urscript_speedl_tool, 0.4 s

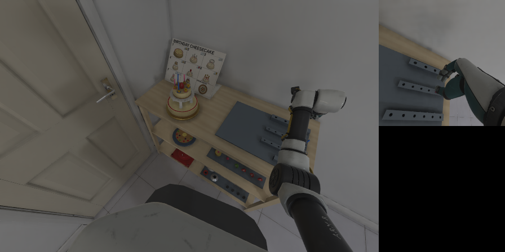R 529 520 427, 1 100 1, 74 -1 68, 15, tips 15 32 124, 23 62 126, 6 62 125, -10 40 66, -22 39 60. Base. Camera 695, 0 80 59, 100 0 0

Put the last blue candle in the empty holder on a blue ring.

speedl(in_tool([-0.181, 0.047, 0.126, 0.01, 0.01, 0.11]), a=5)
rq_move(215)
set_thumb([0.000, 0.000, 0.000])
set_index([0.000, 0.000, 0.000])
set_middle([0.000, 0.000, 0.000])
set_ring([0.000, 0.000, 0.000])
set_little([0.000, 0.000, 0.000])
set_base([0.000, 0.000, 0.000])
